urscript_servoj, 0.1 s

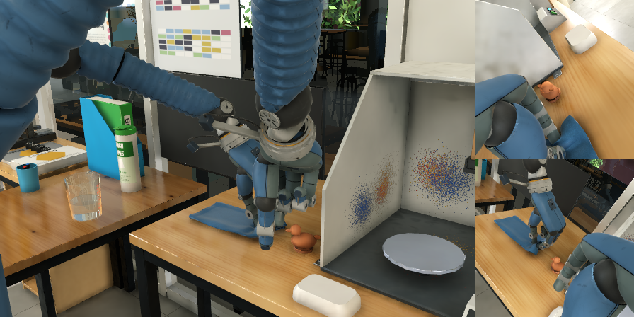R joints 151 35 6 125 -116 -6 74, 589 -294 175, -4 10 -99, 93 38 0, 42, tips 26 28 198, 27 121 200, 11 70 120, -19 65 106. L joints 99 -5 34 45 -1 -41 -78, 825 -79 27, 10 6 -99, -12 99 5, 0, tips 27 -60 196, 30 -90 197, 11 -69 114, -18 -65 102. Torso joints 308. Camera -74 -804 585, 71 64 -31, 66 -75 -3
servoj([2.6396, 0.6128, 0.0987, 2.1800, -2.0330, -0.1004, 1.2943]) # right
rq_move(185) # right
set_thumb([0.026, 0.028, 0.198]) # right
set_index([0.027, 0.121, 0.200]) # right
set_middle([0.011, 0.070, 0.120]) # right
set_ring([-0.019, 0.065, 0.106]) # right
servoj([1.7244, -0.0933, 0.5863, 0.7783, -0.0092, -0.7072, -1.3651]) # left
rq_move(255) # left
set_thumb([0.027, -0.060, 0.196]) # left
set_index([0.030, -0.090, 0.197]) # left
set_middle([0.011, -0.069, 0.114]) # left
set_ring([-0.018, -0.065, 0.102]) # left
set_torso([0.308])

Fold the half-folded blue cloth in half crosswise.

servoj([2.6406, 0.6130, 0.0983, 2.1807, -2.0330, -0.1005, 1.2943]) # right
set_thumb([0.027, 0.028, 0.198]) # right
set_index([0.026, 0.121, 0.200]) # right
set_middle([0.011, 0.070, 0.119]) # right
servoj([1.7255, -0.0850, 0.5863, 0.7876, -0.0102, -0.7057, -1.3700]) # left
set_thumb([0.027, -0.063, 0.195]) # left
set_index([0.030, -0.087, 0.197]) # left
set_middle([0.011, -0.070, 0.109]) # left
set_ring([-0.019, -0.066, 0.097]) # left
